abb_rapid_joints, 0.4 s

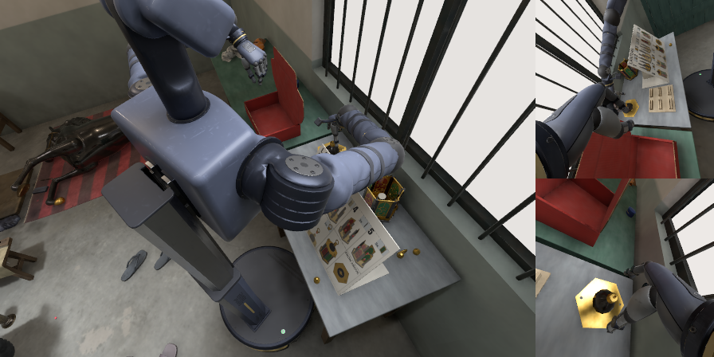R joints 62 10 -90 57 65 -34 6, 623 33 919, 0 0 -100, 68 73 0, 96, tips 15 -12 123, 23 104 125, 6 105 125, -10 40 66, -21 39 60. L joints 83 71 -81 97 125 -75 -68, 470 296 1187, 0 -7 -100, -1 100 -7, 7, tips 16 -31 125, 16 -62 126, 7 -44 74, -10 -40 66, -21 -39 60. Torso joints 874. Base. Camera -105 -387 1733, 37 48 -79, 67 -73 -14
T_ROB_R: MoveAbsJ [62.2,10.3,-90.1,56.9,65.1,-34.3,5.8], vmax, fine, tool0;
T_ROB_R: g_MoveTo 96.0;
T_ROB_R: Set_thumb [15.0,-12.3,123.0];
T_ROB_R: Set_index [23.3,103.8,124.9];
T_ROB_R: Set_middle [6.1,105.5,125.1];
T_ROB_R: Set_ring [-9.7,40.5,66.1];
T_ROB_R: Set_little [-21.0,38.9,59.5];
T_ROB_L: MoveAbsJ [83.3,70.9,-81.5,96.9,125.5,-75.1,-68.2], vmax, fine, tool0;
T_ROB_L: g_MoveTo 6.8;
T_ROB_L: Set_thumb [15.5,-31.0,124.6];
T_ROB_L: Set_index [15.9,-61.9,125.8];
T_ROB_L: Set_middle [6.7,-43.7,74.4];
T_ROB_L: Set_ring [-9.7,-40.0,66.0];
T_ROB_L: Set_little [-21.5,-39.2,59.5];
Set_torso [873.9];
Set_base [0.0,0.0,0.0];

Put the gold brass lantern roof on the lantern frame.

T_ROB_R: MoveAbsJ [60.9,8.7,-89.8,53.2,66.5,-33.1,3.2], vmax, fine, tool0;
T_ROB_R: g_MoveTo 69.7;
T_ROB_R: Set_thumb [15.1,6.3,124.3];
T_ROB_R: Set_index [23.7,87.2,125.5];
T_ROB_R: Set_middle [6.1,88.5,125.1];
T_ROB_R: Set_ring [-9.8,40.4,65.4];
T_ROB_R: Set_little [-21.5,39.3,59.2];
T_ROB_L: g_MoveTo 6.4;
T_ROB_L: Set_thumb [15.7,-30.1,124.7];
T_ROB_L: Set_index [16.5,-62.7,125.8];
T_ROB_L: Set_middle [6.6,-43.8,73.7];
T_ROB_L: Set_ring [-9.8,-40.0,65.6];
T_ROB_L: Set_little [-20.9,-39.4,58.9];
